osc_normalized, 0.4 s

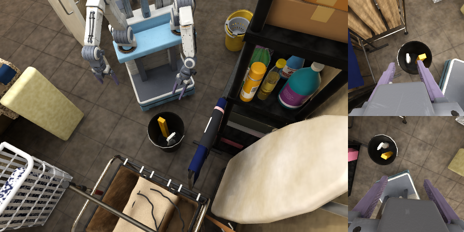R 586 -341 984, 0 0 -100, -45 -89 0, 80. L 702 3 804, 23 -46 -86, -90 -44 0, 48. Camera 1366 -156 2014, -40 7 -91, 33 94 -8

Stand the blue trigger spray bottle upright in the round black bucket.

[0.000, 0.000, 0.012, 0.000, 0.000, 0.000, -1.00, 0.000, 0.000, 0.008, 0.000, 0.000, 0.000, -0.19]
